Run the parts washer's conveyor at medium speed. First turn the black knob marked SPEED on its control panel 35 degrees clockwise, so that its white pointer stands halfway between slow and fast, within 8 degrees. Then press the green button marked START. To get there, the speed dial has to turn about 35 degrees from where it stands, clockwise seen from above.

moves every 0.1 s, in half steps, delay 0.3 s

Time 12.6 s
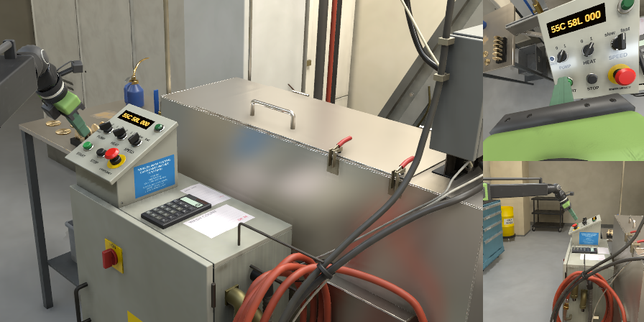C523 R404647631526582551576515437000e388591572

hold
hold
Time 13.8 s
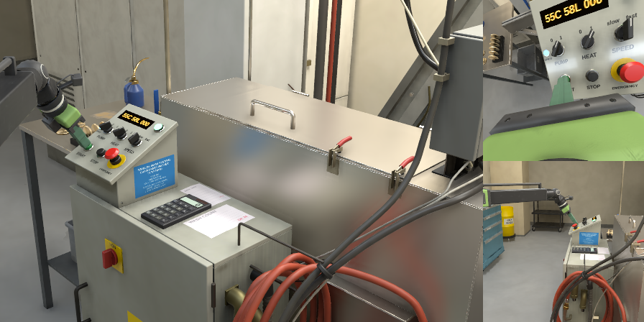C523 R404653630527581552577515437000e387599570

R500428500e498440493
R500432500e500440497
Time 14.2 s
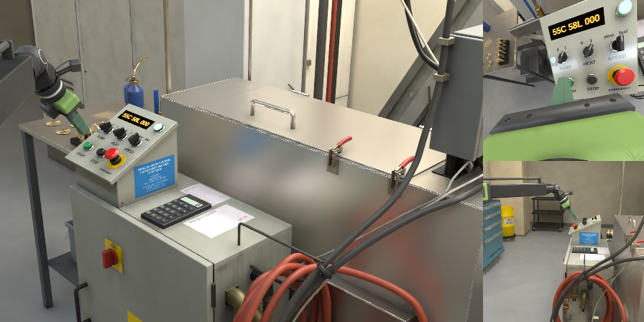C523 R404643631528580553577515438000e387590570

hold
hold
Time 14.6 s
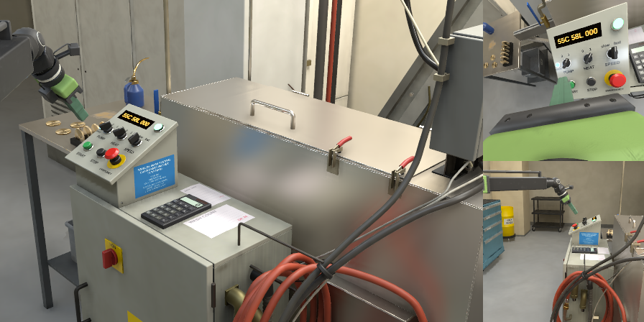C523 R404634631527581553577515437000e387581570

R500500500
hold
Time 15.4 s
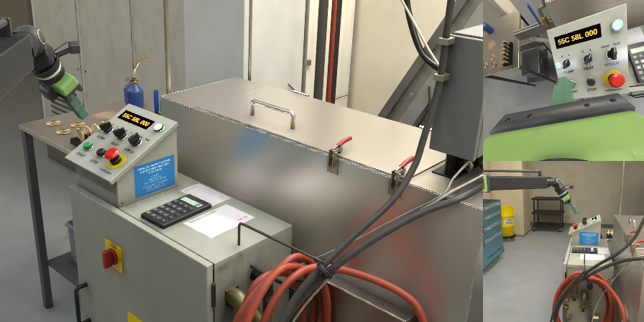C523 R404634631527581552577515437000e388579571

hold
R501500493500500500540
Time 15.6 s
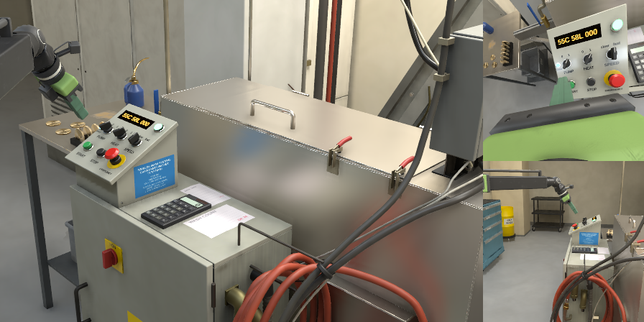C523 R404634631527581552577515437000e388579571

R502500455500500500540
R503500409500500500540
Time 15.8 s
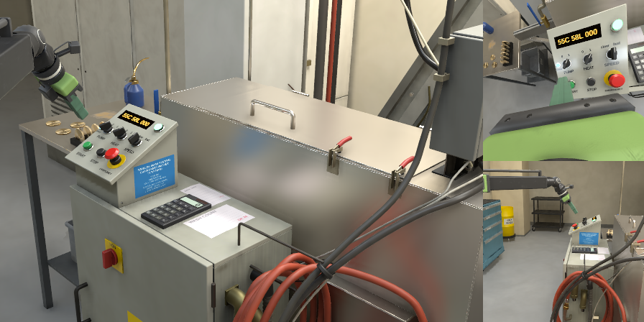C523 R404634631527581552577515437000e388579571

R507498374500500500540
R506498363500500500540
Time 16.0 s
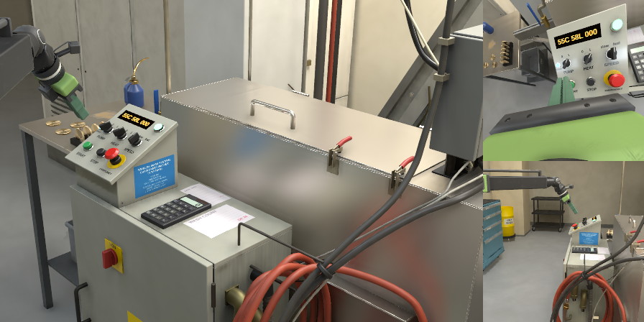C523 R404634630527581552577515437009e388579571

R505500378500500500540
R503502404500500500540
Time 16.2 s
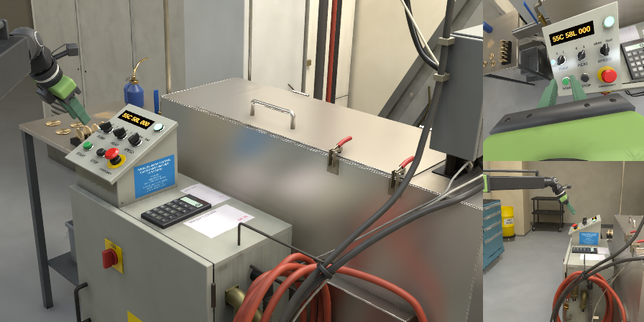C523 R405634622527581552577515437038e388579565

R501502438499500501536
hold
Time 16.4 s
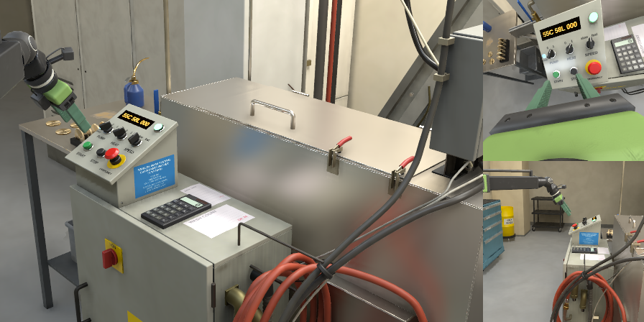C523 R405634611527581553577515438066e388579554

hold
hold
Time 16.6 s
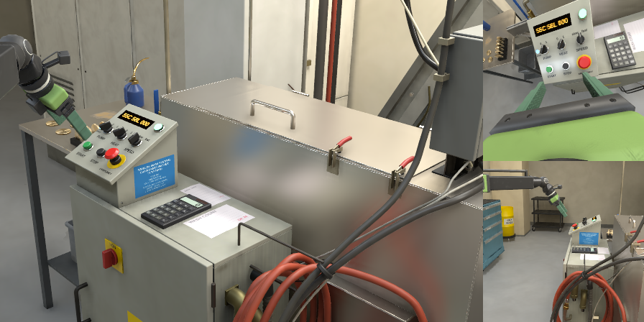C523 R405634604527580553577515438095e389579545

hold
hold
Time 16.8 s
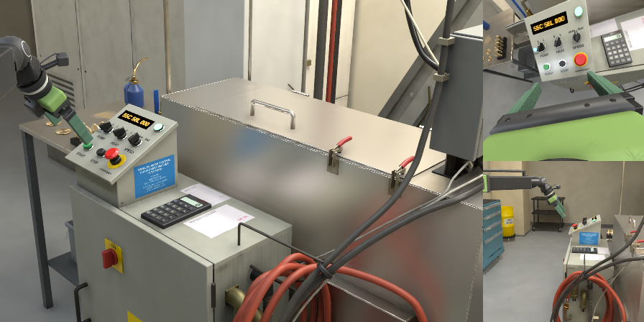C523 R405634601526581553577516438110e389579541

hold
hold
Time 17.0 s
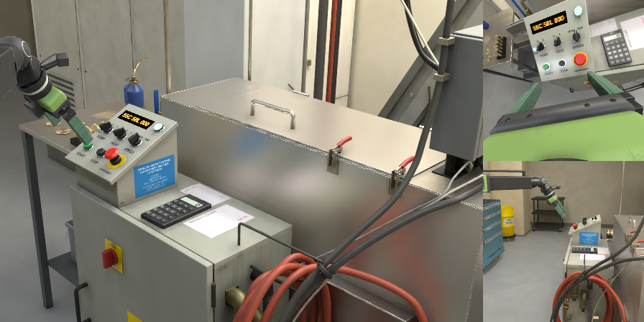C523 R405634601526581553577515438110e389579541

hold
hold
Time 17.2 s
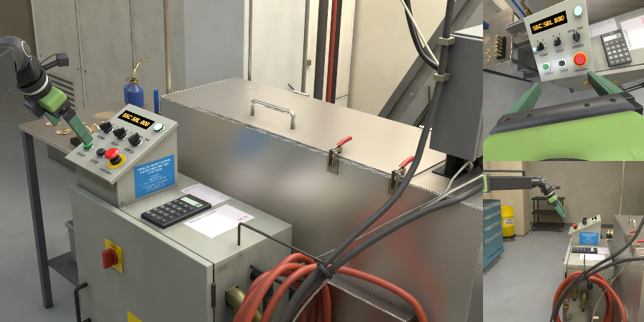C523 R405634601527581552577515438110e389579541

hold
hold
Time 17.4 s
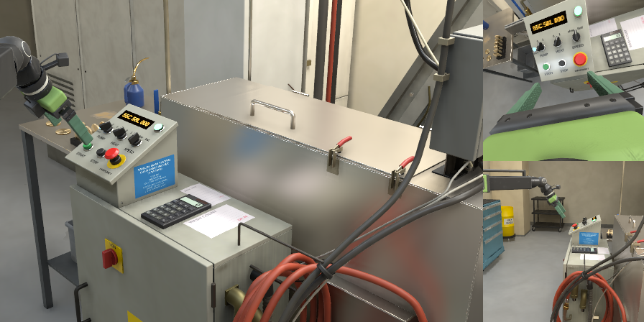C523 R405634601527581552577515438110e389579541

hold
hold
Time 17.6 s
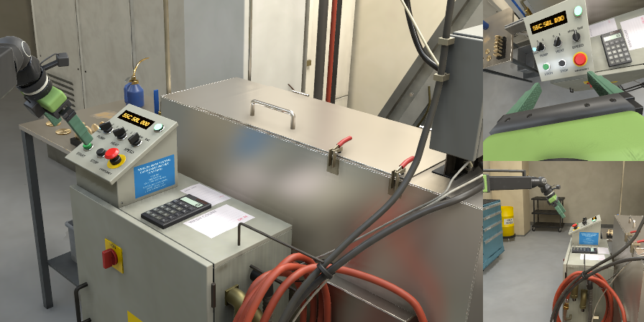C523 R405634601527581552577515438110e389579541

hold
hold
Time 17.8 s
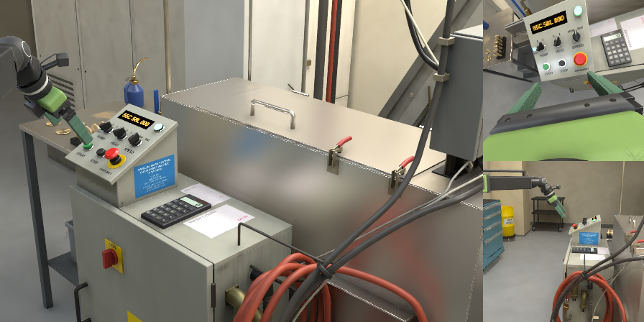C523 R405634601527581552577515438110e389579541

hold
hold
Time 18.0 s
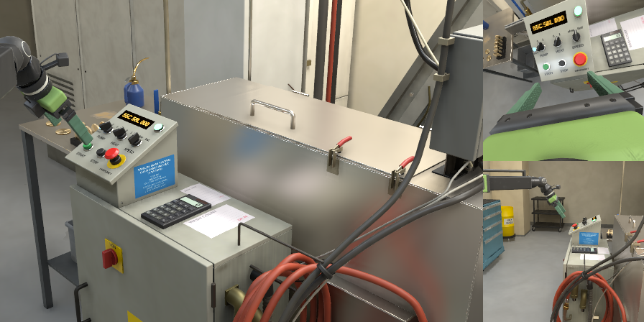C523 R405634601527581552577515438110e389579541

hold
hold
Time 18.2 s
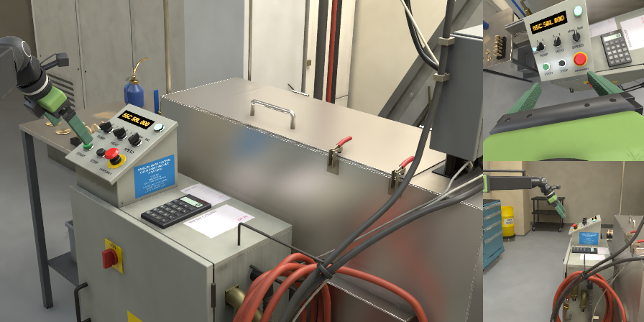C523 R405634601527581552577515438110e389579541

hold
hold
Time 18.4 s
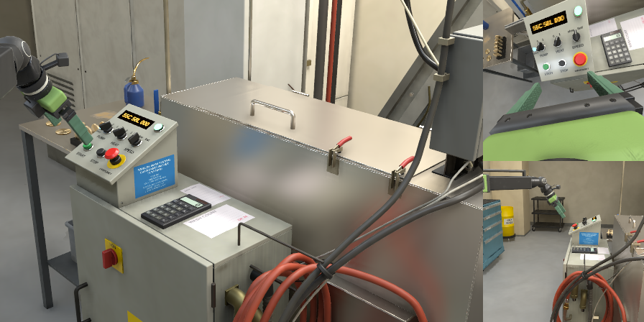C523 R405634601527581552577515438110e389579541

hold
hold
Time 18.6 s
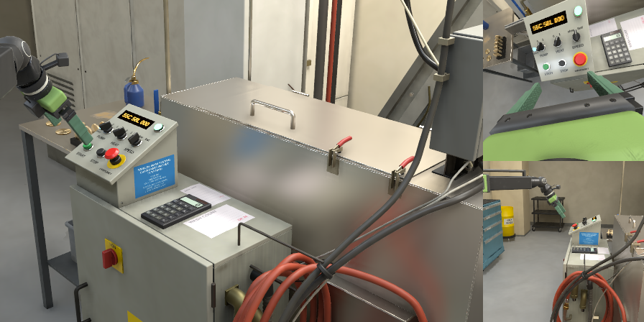C523 R405634601527581552577515438110e389579541

hold
hold
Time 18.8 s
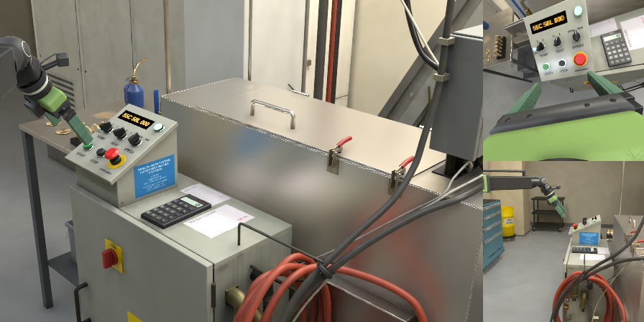C523 R405634601527581552577515438110e389579541

hold
hold
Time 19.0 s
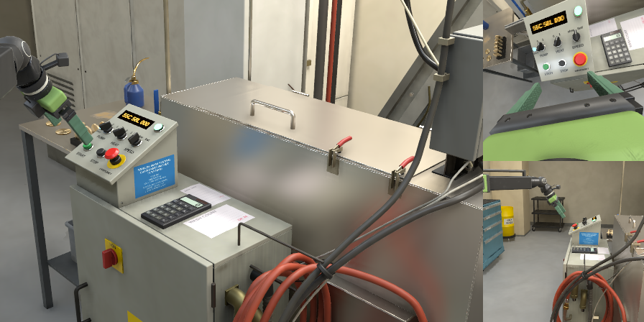C523 R405634601527581552577515438110e389579541

hold
hold
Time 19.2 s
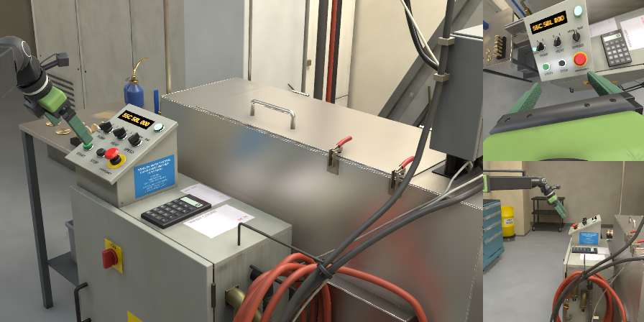C523 R405634601527581552577515438110e389579541

hold
hold
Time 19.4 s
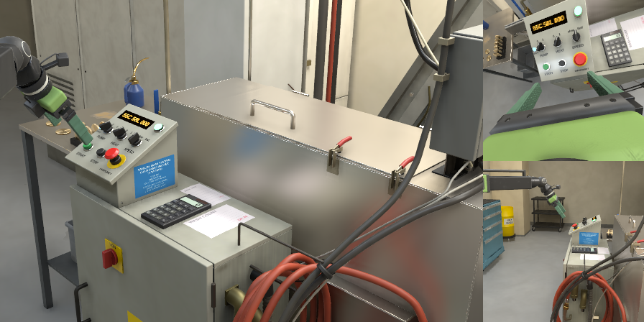C523 R405634601527581552577515438110e389579541

hold
hold
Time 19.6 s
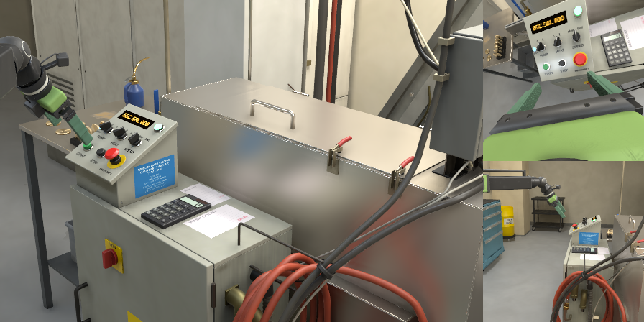C523 R405634601527581552577515438110e389579541

done
